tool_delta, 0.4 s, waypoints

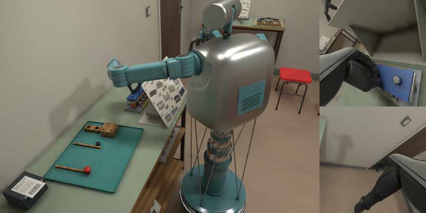R 233 655 1623, 0 100 0, -50 0 86, 96, tips 15 -12 123, 21 106 124, 4 106 125. L -184 778 1323, 0 100 1, -85 0 -53, 17, tips 17 -31 124, 24 -63 125, 6 -63 124. Base. Camera 898, -2 57 82, 100 3 0

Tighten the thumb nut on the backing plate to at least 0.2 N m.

R500500500500500500500 L501499500500501597486t498485495i499507498m500507497 B500500500
